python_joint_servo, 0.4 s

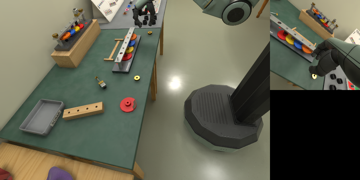R joints 17 10 113 10 -87 -14, 602 -100 928, 1 0 -100, 100 0 1, 36, tips 19 29 148, 31 84 150, 8 84 150, -13 49 79. Torso joints 678. Base. Camera 448 663 1310, 24 -58 -78, -97 -20 -15
arm.servo_j([0.292, 0.179, 1.977, 0.178, -1.525, -0.243])
arm.gripper.move(0.036)
arm.move_thumb(0.019, 0.029, 0.148)
arm.move_index(0.031, 0.084, 0.150)
arm.move_middle(0.008, 0.084, 0.150)
arm.move_ring(-0.013, 0.049, 0.079)
torso.move(0.678)
base.move(0.000, 0.000, 0.000)

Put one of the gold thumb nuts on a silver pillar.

arm.servo_j([0.394, 0.175, 1.914, 0.235, -1.482, -0.344])
